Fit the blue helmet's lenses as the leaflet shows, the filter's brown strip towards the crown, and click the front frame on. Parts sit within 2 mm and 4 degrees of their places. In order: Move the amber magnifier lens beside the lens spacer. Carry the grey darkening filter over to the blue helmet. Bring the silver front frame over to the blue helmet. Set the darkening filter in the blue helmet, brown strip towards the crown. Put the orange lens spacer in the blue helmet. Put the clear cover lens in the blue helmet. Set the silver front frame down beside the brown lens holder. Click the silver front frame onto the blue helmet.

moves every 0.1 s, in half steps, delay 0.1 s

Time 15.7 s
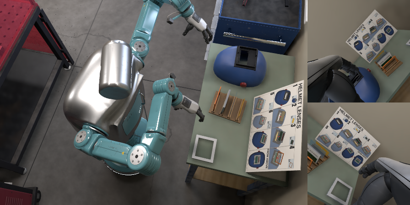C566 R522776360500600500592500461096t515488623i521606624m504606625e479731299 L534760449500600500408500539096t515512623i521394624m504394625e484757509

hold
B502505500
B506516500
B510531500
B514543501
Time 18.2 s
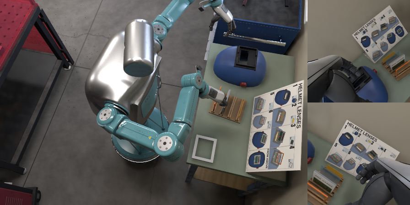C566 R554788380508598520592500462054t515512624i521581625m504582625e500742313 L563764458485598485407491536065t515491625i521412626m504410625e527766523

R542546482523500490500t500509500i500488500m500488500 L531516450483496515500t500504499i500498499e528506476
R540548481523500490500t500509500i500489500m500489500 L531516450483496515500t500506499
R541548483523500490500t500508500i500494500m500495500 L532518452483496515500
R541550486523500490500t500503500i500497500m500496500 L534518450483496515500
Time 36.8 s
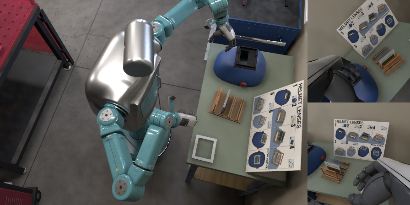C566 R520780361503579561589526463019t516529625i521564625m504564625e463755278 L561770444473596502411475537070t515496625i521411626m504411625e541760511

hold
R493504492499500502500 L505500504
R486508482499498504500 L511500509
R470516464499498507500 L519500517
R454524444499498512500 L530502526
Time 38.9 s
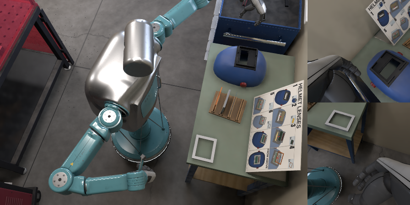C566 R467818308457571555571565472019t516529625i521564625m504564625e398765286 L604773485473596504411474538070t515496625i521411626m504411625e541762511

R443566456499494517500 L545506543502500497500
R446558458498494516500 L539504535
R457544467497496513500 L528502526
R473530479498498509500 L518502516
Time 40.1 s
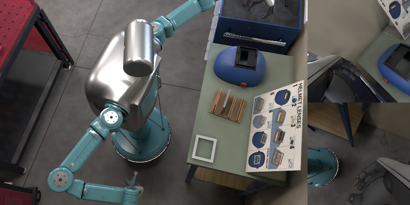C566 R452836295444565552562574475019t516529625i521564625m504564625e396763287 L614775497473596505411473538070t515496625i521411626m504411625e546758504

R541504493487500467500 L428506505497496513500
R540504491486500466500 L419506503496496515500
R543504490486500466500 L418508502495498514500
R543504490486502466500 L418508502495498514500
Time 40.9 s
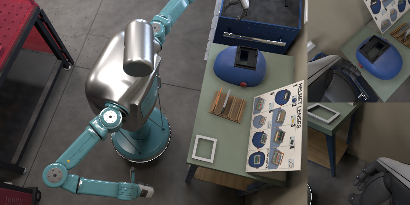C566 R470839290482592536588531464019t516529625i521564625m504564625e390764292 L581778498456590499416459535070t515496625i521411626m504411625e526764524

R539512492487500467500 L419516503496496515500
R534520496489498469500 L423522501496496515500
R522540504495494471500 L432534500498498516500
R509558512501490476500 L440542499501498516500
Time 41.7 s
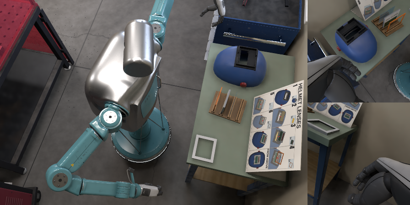C566 R481851290515595528594495468019t516529625i521564625m504564625e392766289 L554788498441581497423445532070t515496625i521411626m504411625e504763533

R499520502 L490514500500500503500
R497520498500498497500e530480480 L490512500500500503500
R499520504502496497500e549468470 L490512500502500504500e493500499
R500524510505496496500e542482475 L492514501e492496501
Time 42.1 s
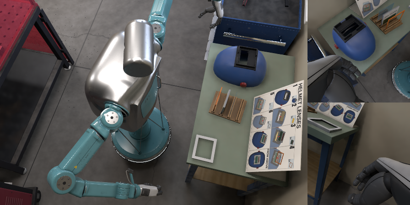C566 R481855291517594528595492470019t516529625i521564625m504564625e396764286 L552791498439579497424443532070t515496625i521411626m504411625e502763534

R498522509504496495500e527500485 L490514500502500501500e489496501
R497536510502494494500e529518485 L480524500504500505500
R498564516504490488500e543542477 L464544497503500510500
R496592522507484485500 L452562496505500514500
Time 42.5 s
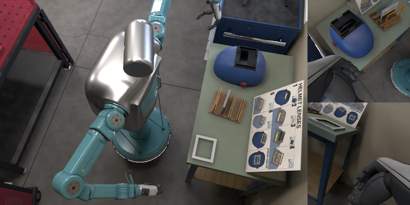C566 R481861293519593531596489473019t516529625i521564625m504564625e404763282 L549794498437578499426440531070t515496625i521411626m504411625e499762534

R492600524508482483500 L449566494506500515500
R490598525508484483500 L451566495506500515500
R492596527508484483500 L450566496505500514500
R495594526508484483500 L452564496506500512500
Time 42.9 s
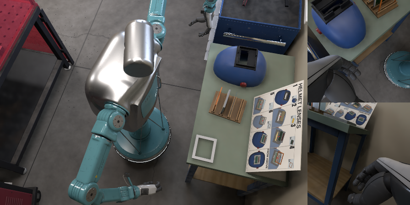C566 R480881299526588539596479484019t516529625i521564625m504564625e416780278 L538808497429570502433431529070t515496625i521411626m504411625e492761535

R493594525507484485500 L458558495506500512500
R494580521505486486500 L465548496504498511500e494502501
R496558515503490490500 L476532499502498507500
R498534509 L487518500
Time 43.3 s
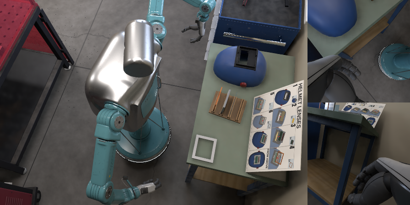C566 R479900304531582548594468494019t516529625i521564625m504564625e427802282 L529820496423563504440424525070t515496625i521411626m504411625e489760535

hold
hold
R501500498500500500500
hold
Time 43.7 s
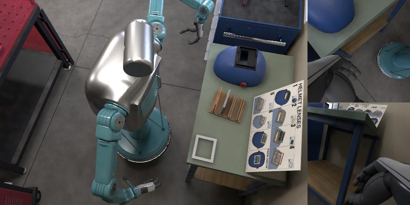C566 R478905306532581549594466495019t516529625i521564625m504564625e429807285 L527823496422562504440424525070t515496625i521411626m504411625e489760535

hold
B498500500
B492500500
B482500500
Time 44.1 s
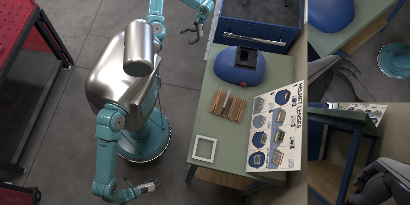C566 R478905306532581549594466495019t516529625i521564625m504564625e429807285 L527823497422562504440424525070t515496625i521411626m504411625e489760535

B471500500
B461500500
B453500500
B447500500
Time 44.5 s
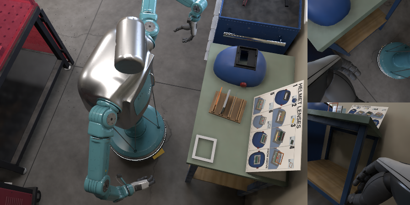C566 R467905310532581549594466495019t516529625i521564625m504564625e418807290 L516822501422562504440424525070t515496625i521411626m504411625e478760540

B442500500
B438500500
B435500501
B434500501
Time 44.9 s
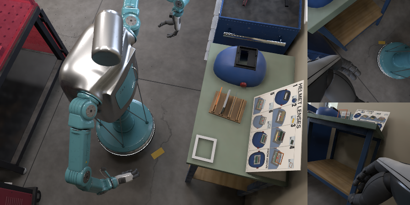C566 R444905320532581549594466495019t516529625i521564625m504564625e394807300 L493822511422562504440424525070t515496625i521411626m504411625e454760550

B435500500
L500500500 B437500500
B441500500
B446500500
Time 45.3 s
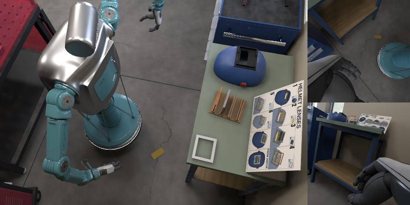C566 R417905331532581549594466495019t516529625i521564625m504564625e367807311 L465822522422562504440424525070t515496625i521411626m504411625e427760561

B453500500
B461500500
B470500500
B479500500
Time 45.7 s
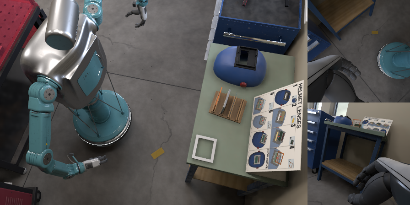C566 R397905340532581549594466495019t516529625i521564625m504564625e347807319 L445822531422563504440424525070t515496625i521411626m504411625e407760569

B489500500
hold
hold
hold
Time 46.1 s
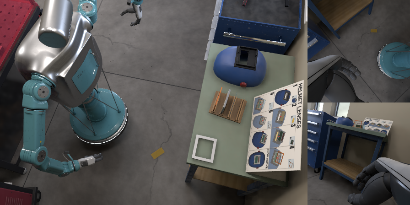C566 R391905342532581549594466495019t516529625i521564625m504564625e342807321 L440822533422563504440424525070t515496625i521411626m504411625e401760572

hold
hold
hold
hold
R500504500 L500504500
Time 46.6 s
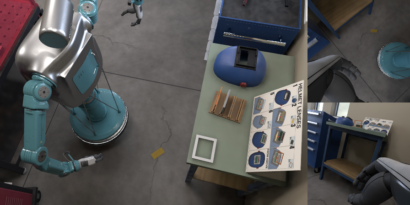C566 R392905342532581549594466495019t516529625i521564625m504564625e342807321 L440822533422562504440424525070t515496625i521411626m504411625e402760572

R500514500e494514501 L500514500e504492495
R499524502e493524499 L500524500e506492492
R497532500e495530496 L501530498e506502492
R500538500e498538496 L503536500500500500500e507508491
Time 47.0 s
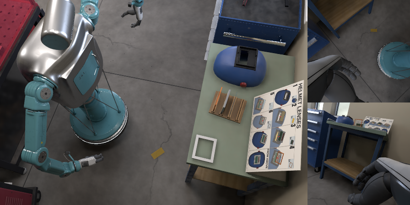C566 R391908342532581549594466495019t516529625i521564625m504564625e341810322 L440826533422562504440424525070t515496625i521411626m504411625e402759571

R499548502e498546499 L500546500e509514489
R500554500502500501500e502552501 L500554500e509516489
R498554499e504552501 L500554500e510518487
R500546500500500500500e502546497 L500546500e507520488
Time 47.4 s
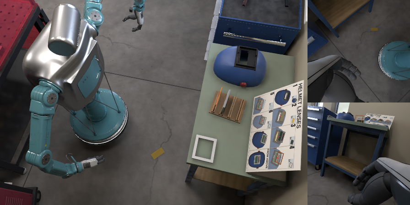C566 R391919342531581550594467495019t516529625i521564625m504564625e342820322 L440837533422562504441423525070t515496625i521411626m504411625e404762569

R500542500e502540494 L500540500e504522488
R500542500e502540494 L500542500500500500500e507522488
R500542500e504542495 L500544500e508522486
R500544500e504542495 L500544500e508522486
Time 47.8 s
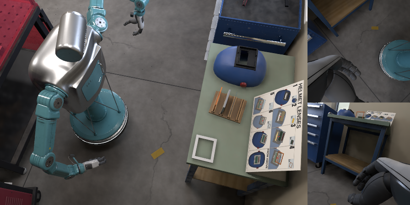C566 R391929342531581549594467495019t516529625i521564625m504564625e342829321 L440846533422562504441423525070t515496625i521411626m504411625e405766566

R498544499e505544496 L500544500e508522486
R500542500e504540495 L500542500e508522486
R500540500e504538495 L500538500e507522485
R500538500e505536494 L500538500e507522485
